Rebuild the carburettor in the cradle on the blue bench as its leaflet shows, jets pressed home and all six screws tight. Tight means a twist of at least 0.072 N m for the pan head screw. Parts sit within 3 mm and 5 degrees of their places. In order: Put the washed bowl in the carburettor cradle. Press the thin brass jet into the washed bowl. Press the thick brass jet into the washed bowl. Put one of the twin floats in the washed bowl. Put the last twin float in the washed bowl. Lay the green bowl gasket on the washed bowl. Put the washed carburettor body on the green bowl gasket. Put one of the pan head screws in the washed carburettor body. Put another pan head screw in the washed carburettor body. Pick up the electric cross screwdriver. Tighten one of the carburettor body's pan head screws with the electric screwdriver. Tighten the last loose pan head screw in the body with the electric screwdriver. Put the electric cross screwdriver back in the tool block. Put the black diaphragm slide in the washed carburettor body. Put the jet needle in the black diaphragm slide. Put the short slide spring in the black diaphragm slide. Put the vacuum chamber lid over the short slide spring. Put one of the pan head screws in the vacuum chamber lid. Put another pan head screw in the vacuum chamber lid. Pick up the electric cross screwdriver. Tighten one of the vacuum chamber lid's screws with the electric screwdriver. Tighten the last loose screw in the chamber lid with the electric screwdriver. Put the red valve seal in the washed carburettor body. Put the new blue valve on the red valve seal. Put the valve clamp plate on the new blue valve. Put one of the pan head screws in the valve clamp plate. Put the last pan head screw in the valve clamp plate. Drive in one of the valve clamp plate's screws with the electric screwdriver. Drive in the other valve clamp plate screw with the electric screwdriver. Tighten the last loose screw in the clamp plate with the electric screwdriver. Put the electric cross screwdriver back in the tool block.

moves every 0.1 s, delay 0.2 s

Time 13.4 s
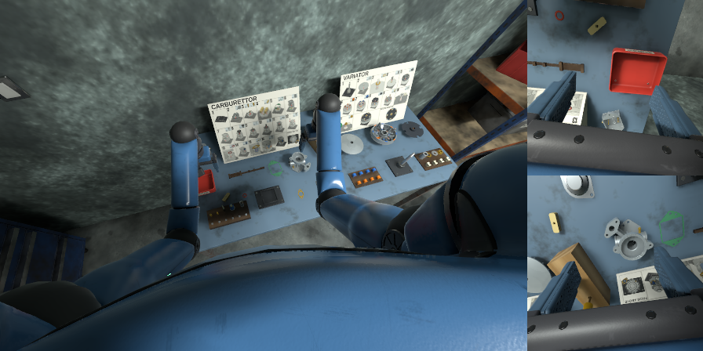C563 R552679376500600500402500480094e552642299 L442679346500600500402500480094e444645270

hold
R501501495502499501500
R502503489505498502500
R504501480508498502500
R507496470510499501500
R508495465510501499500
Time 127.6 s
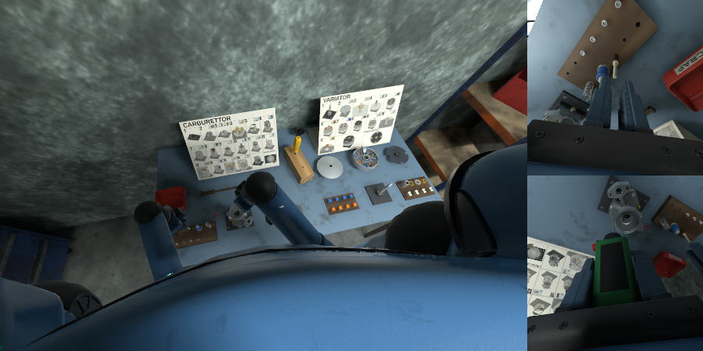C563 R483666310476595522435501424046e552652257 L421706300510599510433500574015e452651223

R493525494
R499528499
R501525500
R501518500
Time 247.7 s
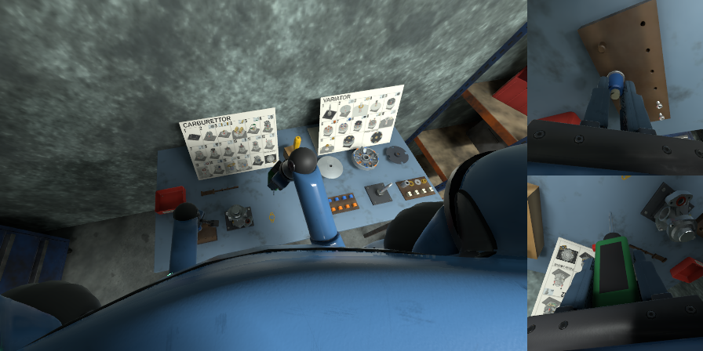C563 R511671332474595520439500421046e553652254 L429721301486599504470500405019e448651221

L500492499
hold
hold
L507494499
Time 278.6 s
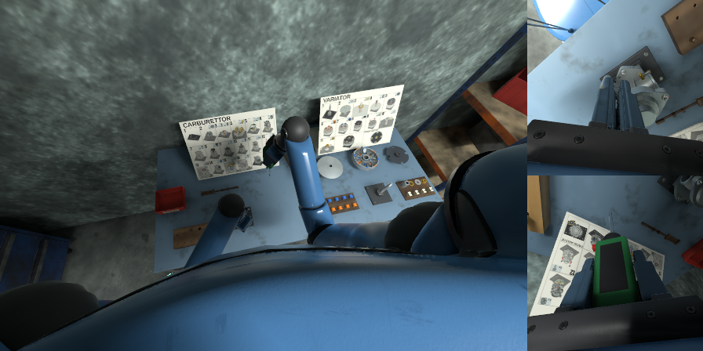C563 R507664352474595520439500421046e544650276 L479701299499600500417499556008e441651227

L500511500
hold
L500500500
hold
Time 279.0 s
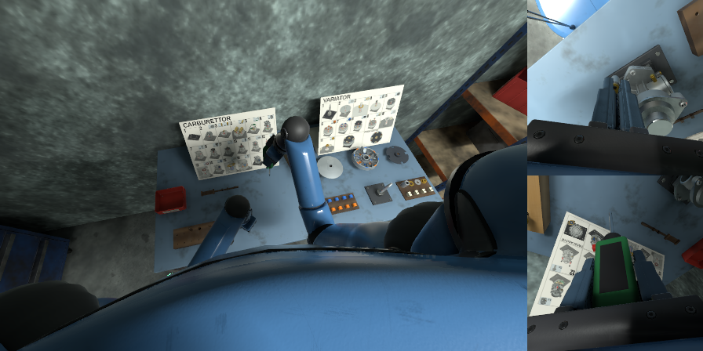C563 R507664352474595520439500421046e545650276 L481707299500600500416500554008e442652229

hold
hold
L499500500
L499501500
L499502500
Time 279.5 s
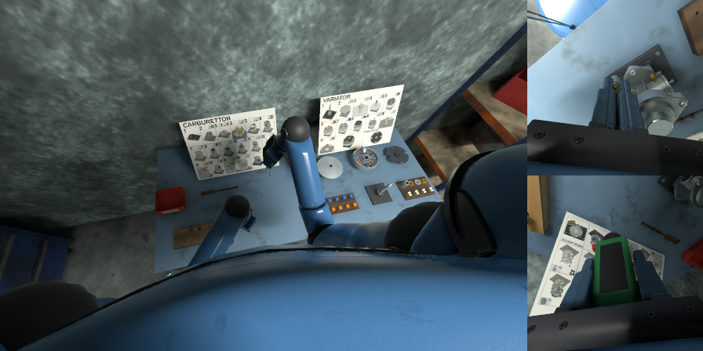C563 R507664352474595520439500421046e545650276 L481707299500600500416500554008e442651229

L499503500
L500503499
L500502499
L500502500
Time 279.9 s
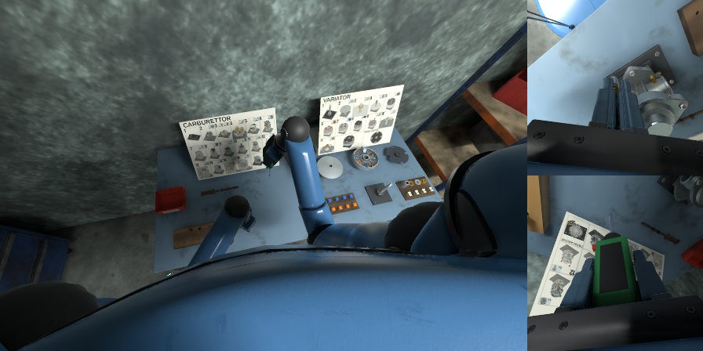C563 R507664352474595520439500421046e545650276 L481708300500600500416500554008e442652229

hold
L500500500
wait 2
L500501500
L499502500
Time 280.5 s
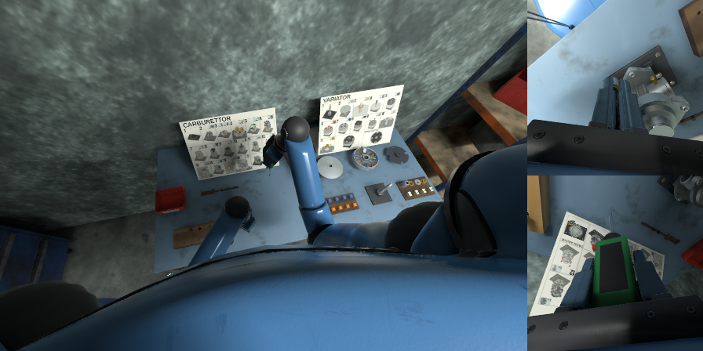C563 R507664352474595520439500421046e545650276 L481709300500600500416500554008e442652229

L499502500
L500502499
L500503499
L500503499
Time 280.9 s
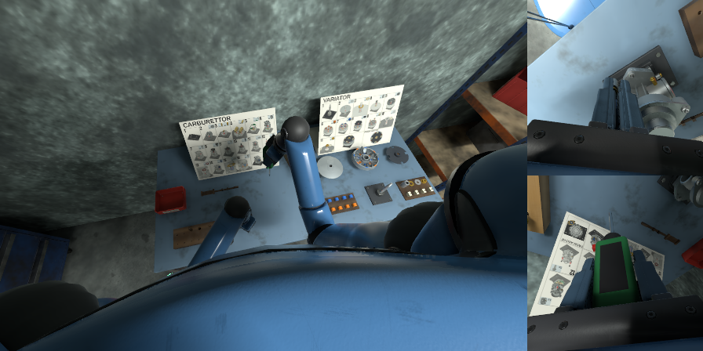C563 R507664352474595520439500421046e545650276 L481710300500600500416500554008e442652229

hold
L500500500
hold
hold
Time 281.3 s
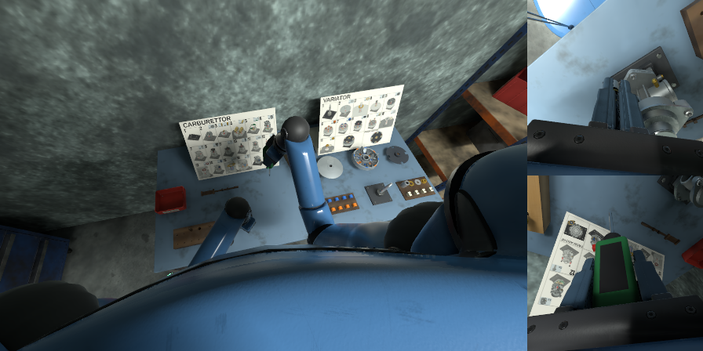C563 R507664352474595520439500421046e545650276 L481711300500600500416500554008e442651229

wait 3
L500498500
hold
hold
L500499500500500500515
L500499500500500500504
hold
hold
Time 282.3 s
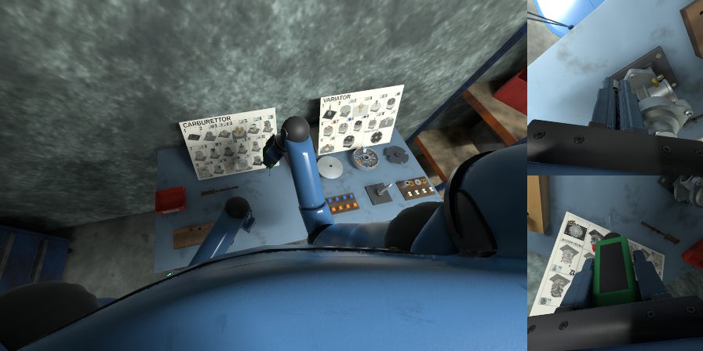C563 R507664352474595520439500421046e545650276 L481710300500600500416500554008e442652229

hold
hold
L500498499
L500490499
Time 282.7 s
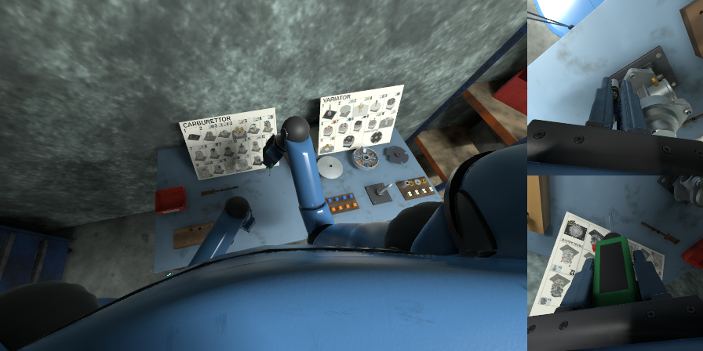C563 R507664352474595520439500421046e545650276 L481710300500600500416500554012e442652229

L500482500
L500480501500501499500
L500481501500502497494
L500485502501505494500
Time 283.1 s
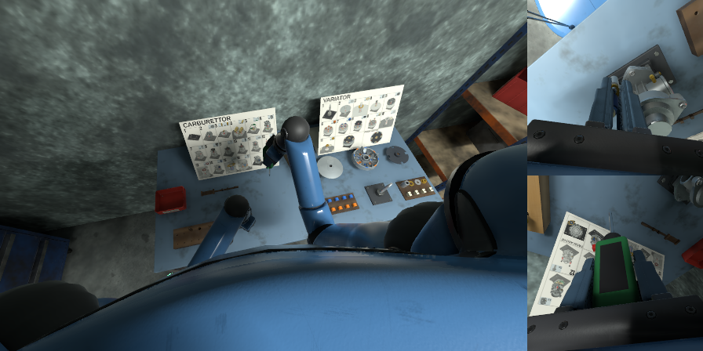C563 R507664352474595520439500421046e545650276 L481705300500600500416500554012e443652230

R499498499 L499491503503508492500
R496496492501500501500 L498494503504509490500
R492494484 L499494503504510488500
R488497476500501501500 L499494504504511487500
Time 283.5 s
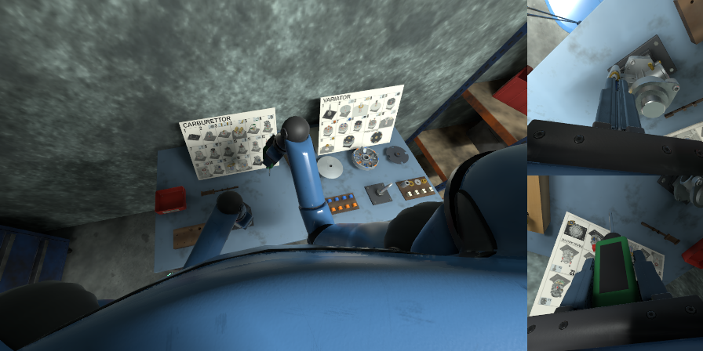C563 R506663351474595520439500421046e545650275 L480699301511599502422507562002e442651226

R486501469500502502500 L499495505505511488500
R484502463501503502500 L499495506506510488500
R483502459500504502500 L499495505507510488500
R482503457499505501500 L499496505507510488500
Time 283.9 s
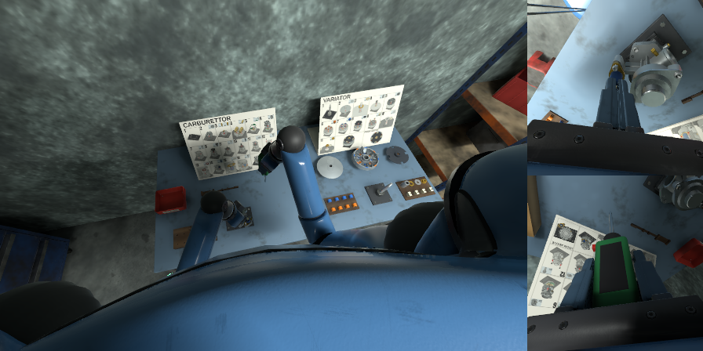C563 R501663340473594521437500422046e547651265 L480697303530595506435516575002e443651222

R481503456499506500500 L499496506507510489500
R481503458499506499500 L498495507508510489500
R482504462499505498500 L498495507509510489500
R485507471499504499500 L498496508509510489500
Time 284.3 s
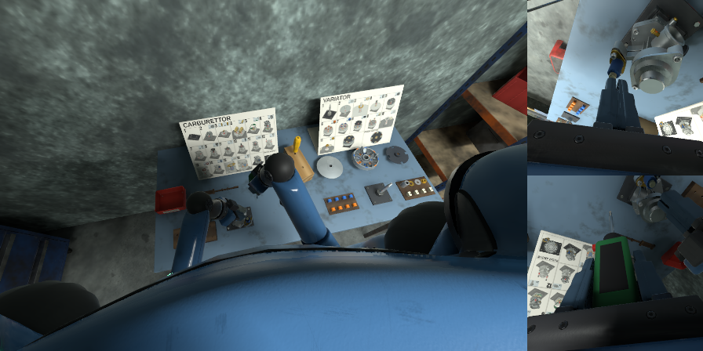C563 R494665323474594523431499427046e552652257 L479695306546588509449518584002e444651221

R489511480499503500500 L497496508510509489500
R495514490499502500500 L496497508510509490500
R499513497 L495499507509508491500
R500508500500500500500 L494499507508507492500
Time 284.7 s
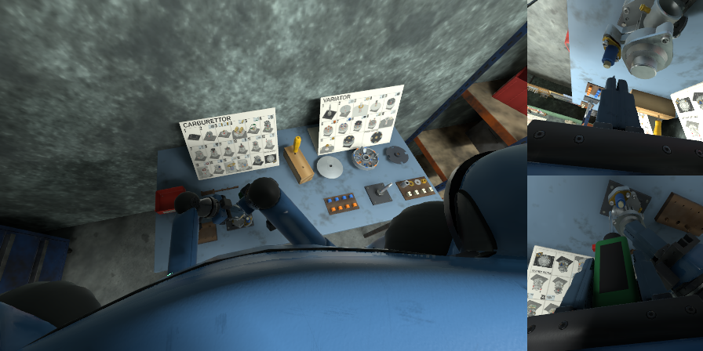C563 R487668310478594524427500432046e556652254 L478693309562577513465512593002e447651222

L493499507507506494500
L493499507506504496500
L494499507504502497500
L496503504502501498500
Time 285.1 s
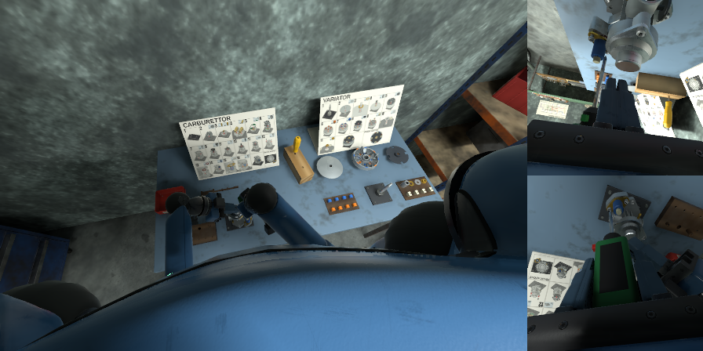C563 R487672309478595524426500433046e558651253 L475693313573567515477503597002e448651225

L499507501
L500507500
L500506499
L501505500
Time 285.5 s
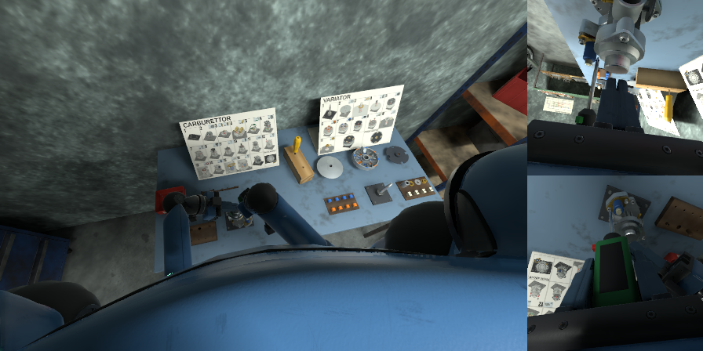C563 R487672309478595524426500432046e558651253 L474694314575564516479500598002e448651227

L501505500
L500504500
L500504500
hold
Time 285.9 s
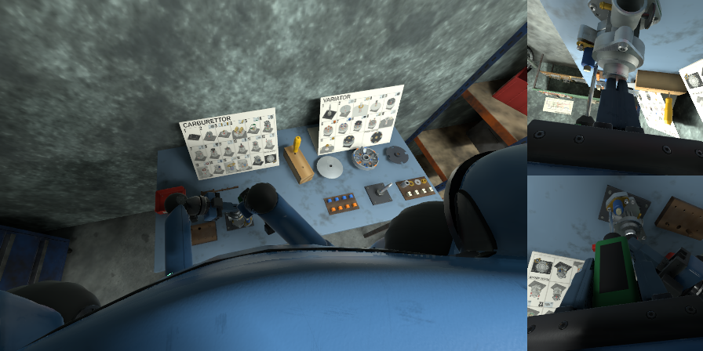C563 R487672309478595524426500432046e558651253 L474697315575564516479500598002e447651228

hold
hold
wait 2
R500498501
hold
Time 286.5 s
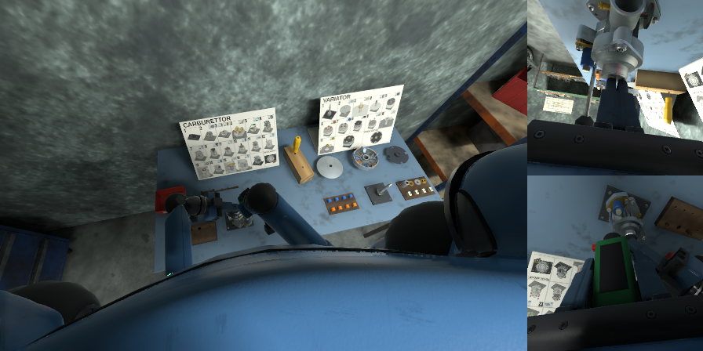C563 R487672309478595524426500432046e558651253 L474697315576563516479500598002e447651228

hold
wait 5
R500502501
R500505501
R501504501
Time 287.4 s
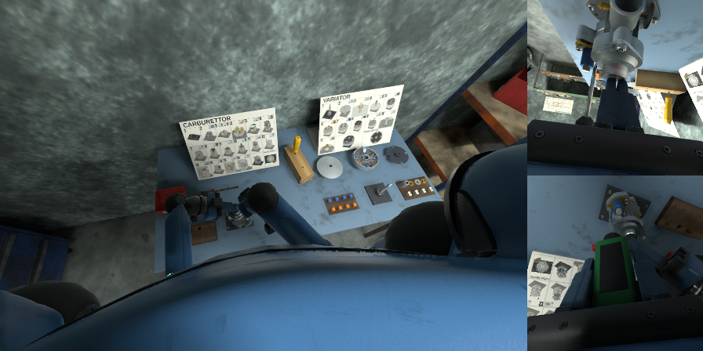C563 R487672309478595524426500432046e558651253 L474697315576563516479500598002e447651228

R500502501
R500502501
R500502500
R501503501
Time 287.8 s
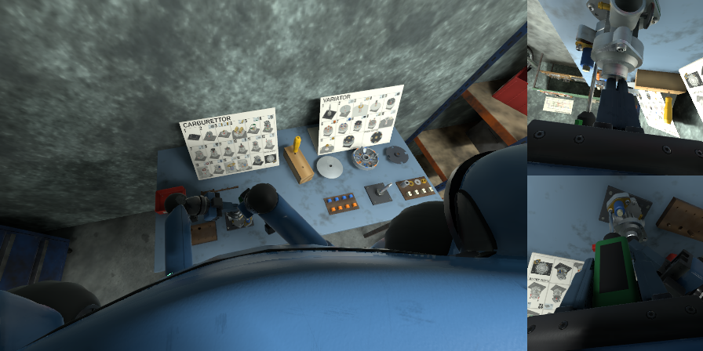C563 R487674310478595524426500433046e558651252 L474697315576563516479500598002e447651228

R501505501
R500506501
R500508500
hold
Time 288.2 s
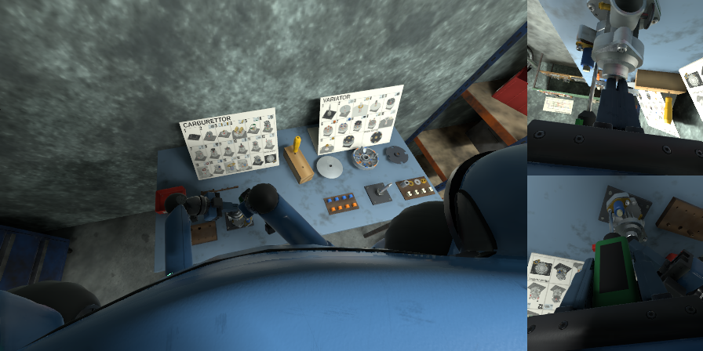C563 R487674310477594524426499432046e559651252 L474697315576563516479500598002e447651229

R500508501
hold
R500508502
hold
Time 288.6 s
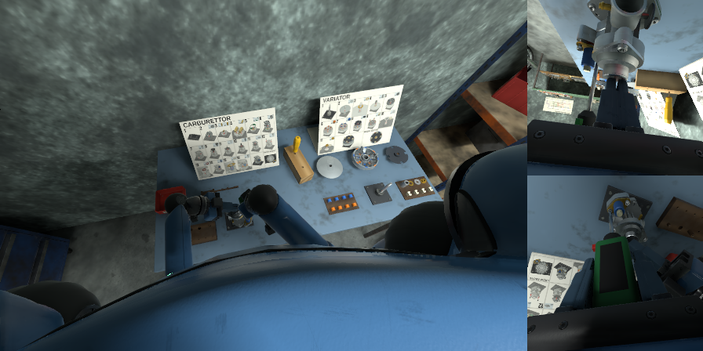C563 R487675310477594525426500432046e559651252 L474697315576563516479500598002e447651229

R500509501
hold
hold
R500508502
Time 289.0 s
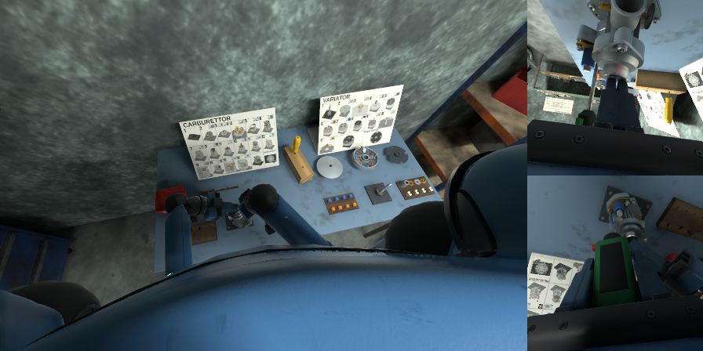C563 R487675310477594524426500432046e559651252 L474697315576563516479500598002e447651229

hold
hold
R500508502
hold
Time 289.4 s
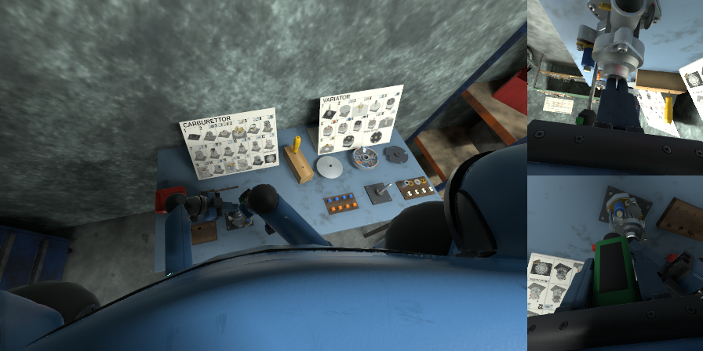C563 R487675310477594524426500432046e559651252 L474697315576563516479500598002e447651229

R500508501
hold
R500507502
R500504502
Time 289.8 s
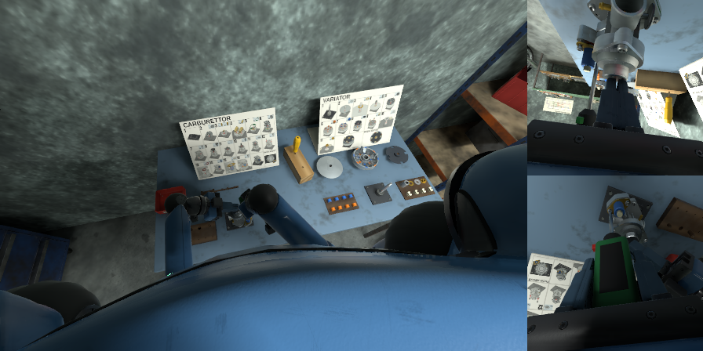C563 R487675310477594524426500432046e559651252 L474697315576563516479500598002e447651229

R500501501
R500499501500498499500
R500497501500497499500
R500495502500498500500
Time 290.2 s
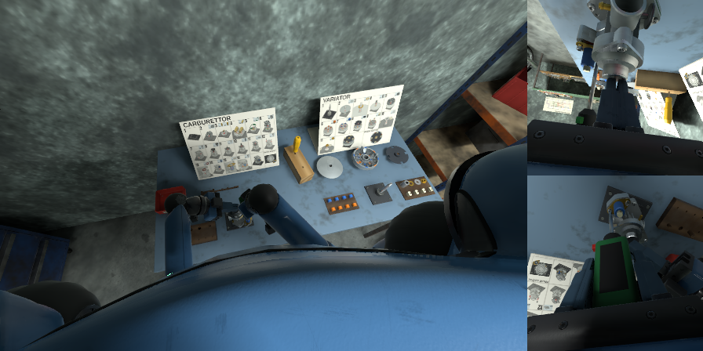C563 R487675310477594524427499432046e559651252 L474697315576563516479500598002e447651228

R500493501
R500495500
hold
R500499501
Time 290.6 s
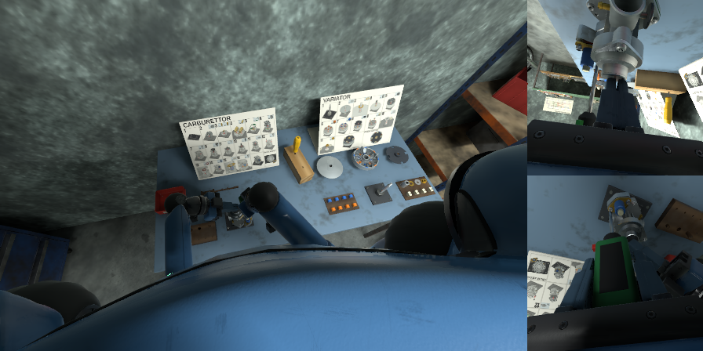C563 R487673310477595523428500430046e558651252 L474697315576563516479500598002e447651228

hold
hold
R500499500
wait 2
R503495496500499499500
R506490491500498499500
R504491484500498499500
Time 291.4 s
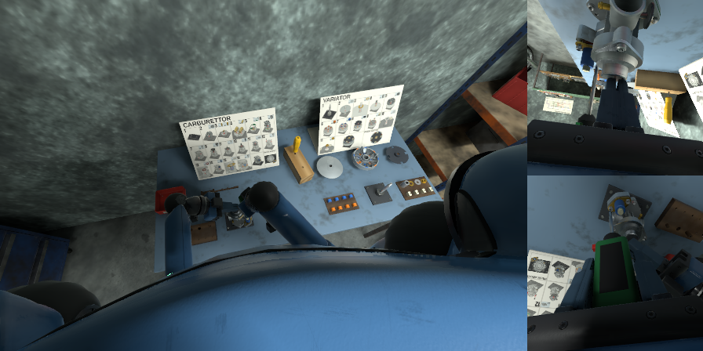C563 R487673310477595523428500430046e558651252 L474697315576563516479500598002e447651228

R499494480
R489496485500502500500
R481498494500504501500
R483503499500504501500
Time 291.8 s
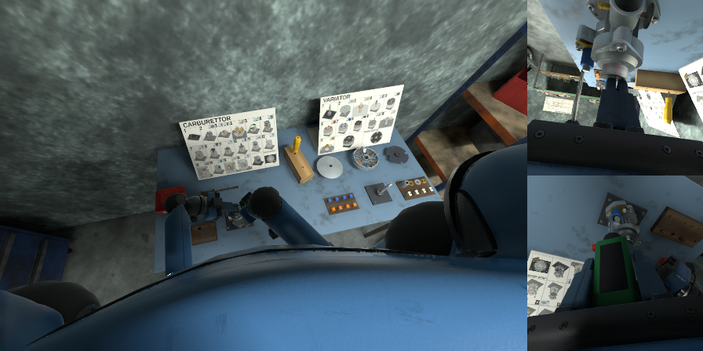C563 R488670303478595523430501429046e560651252 L474697315576563516479500598002e447651228

R490508501
R497506501500501501500
hold
hold
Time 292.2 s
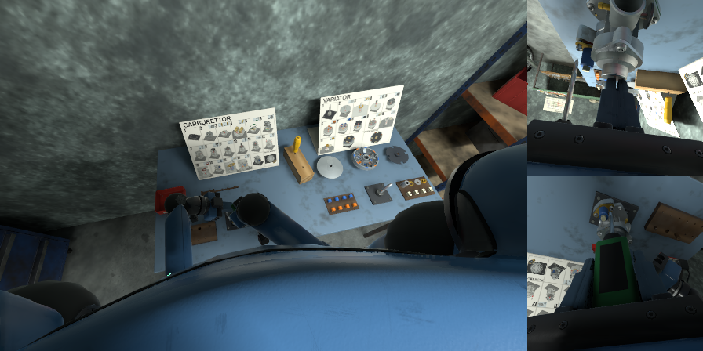C563 R482672302478595524426500432046e559651254 L474697315576563516479500598002e448651228

hold
R499499501
hold
hold
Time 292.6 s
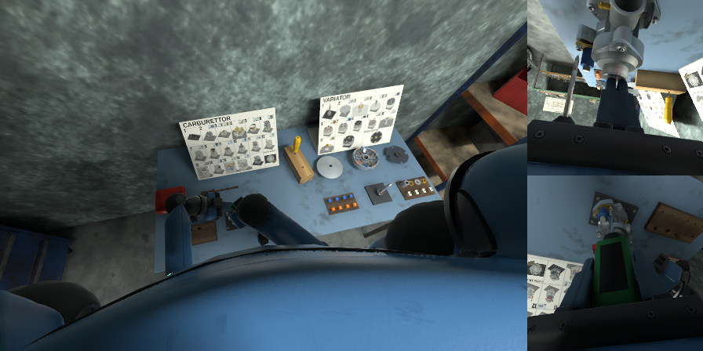C563 R482672302478594524426500433046e558651254 L474697315576563516479500598002e447651228

hold
hold
hold
hold
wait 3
